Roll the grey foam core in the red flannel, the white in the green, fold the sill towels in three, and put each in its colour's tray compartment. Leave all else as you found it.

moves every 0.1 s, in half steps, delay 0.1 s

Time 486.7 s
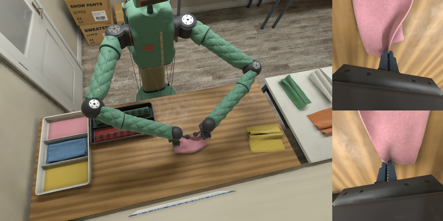C565 R512816331500600500522500403004e399705352 L563809342500600499477501597004e642734440

hold
hold
hold
R499490498 L500492500
R500484496 L502488495
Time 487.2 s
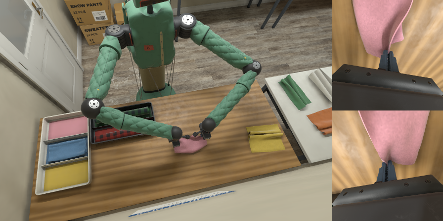C565 R512816331501600500522500403004e398706352 L563809342500600499477501597004e642734440

R502474490 L502480490
R504466485 L502476486
R506456480 L505470482
R507452477 L506468480
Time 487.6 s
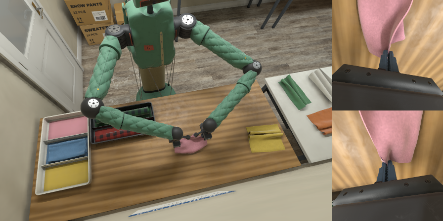C565 R513812329501600500522500403004e398704352 L564806340500600499477501597004e641733439

R504452476 L503466479
R502452477 L503466479
R503454479 L503466479
R502460481 L502470481
